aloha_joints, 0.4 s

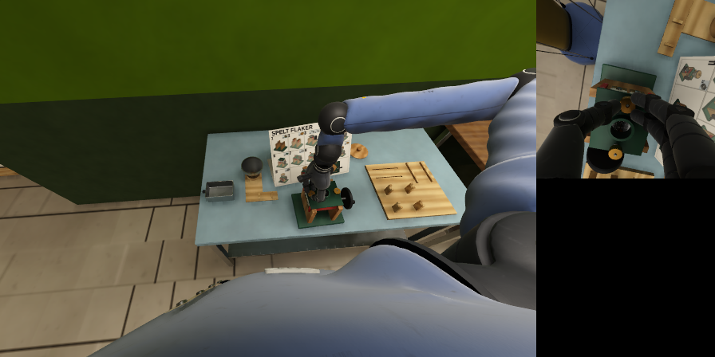R joints 77 57 -100 135 -80 -20 163, 474 -277 178, 0 0 -100, 100 8 0, 15, tips 0 -19 176, 15 17 178, -15 19 179. Torso joints 926. Base. Camera 125 -22 895, 53 -11 -84, -20 -98 0
[1.344, 0.992, -1.745, 2.358, -1.402, -0.348, 2.840, 0.10, 0.000, -0.019, 0.176, 0.015, 0.017, 0.178, -0.015, 0.019, 0.179, 0.926, 0.000, 0.000, 0.000]

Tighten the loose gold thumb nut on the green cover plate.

[1.351, 0.997, -1.754, 2.357, -1.393, -0.344, 2.835, 0.09, 0.000, -0.020, 0.176, 0.015, 0.019, 0.178, -0.015, 0.015, 0.177, 0.925, 0.000, 0.000, 0.000]
